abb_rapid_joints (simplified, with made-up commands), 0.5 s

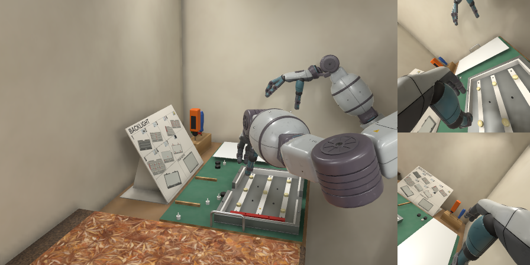R joints 18 31 29 124 46 -82 -6, 585 -482 274, 37 3 -93, 92 8 38, 119, tips 21 -14 152, 30 130 154, 6 130 155. L joints 73 38 -78 103 66 -43 -6, 664 -38 113, 17 -11 -98, -36 92 -16, 58, tips 21 -20 153, 29 -96 155, 5 -101 154. Torso joints 553. Base. Camera 444 1195 599, 30 -91 -28, -95 -31 -1
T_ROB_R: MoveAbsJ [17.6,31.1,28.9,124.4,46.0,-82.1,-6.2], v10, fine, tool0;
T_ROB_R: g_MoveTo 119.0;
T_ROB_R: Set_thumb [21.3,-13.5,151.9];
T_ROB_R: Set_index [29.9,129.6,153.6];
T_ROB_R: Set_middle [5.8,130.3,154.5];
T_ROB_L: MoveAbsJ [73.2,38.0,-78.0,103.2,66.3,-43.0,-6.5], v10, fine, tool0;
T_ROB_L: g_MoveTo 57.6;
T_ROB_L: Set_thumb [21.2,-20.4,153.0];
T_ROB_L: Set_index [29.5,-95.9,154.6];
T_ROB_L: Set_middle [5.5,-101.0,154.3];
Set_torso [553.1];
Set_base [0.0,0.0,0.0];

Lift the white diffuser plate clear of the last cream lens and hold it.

T_ROB_R: MoveAbsJ [17.4,31.0,28.9,124.3,45.9,-82.0,-6.3], v10, fine, tool0;
T_ROB_R: Set_thumb [21.3,-13.4,152.0];
T_ROB_R: Set_index [30.0,129.5,153.6];
T_ROB_R: Set_middle [5.7,130.2,154.5];
T_ROB_L: MoveAbsJ [71.7,29.1,-76.9,95.5,77.7,-36.6,-19.4], v300, fine, tool0;
T_ROB_L: g_MoveTo 32.8;
T_ROB_L: Set_thumb [22.1,-30.7,152.1];
T_ROB_L: Set_index [29.5,-81.6,153.6];
T_ROB_L: Set_middle [5.5,-89.4,153.3];
Set_torso [554.2];
